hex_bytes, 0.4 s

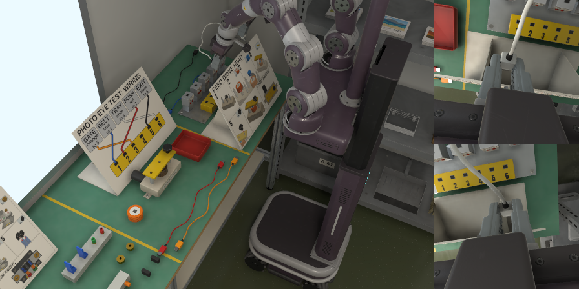R 123 1166 1733, -23 97 13, 46 -1 89, 17. L 13 1166 1513, -22 97 11, 47 1 89, 17. Base. Camera 1456, 1 73 68, 100 -1 0

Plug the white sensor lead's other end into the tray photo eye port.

82A80183D800800800FFF80183B800800800800FF7800800800
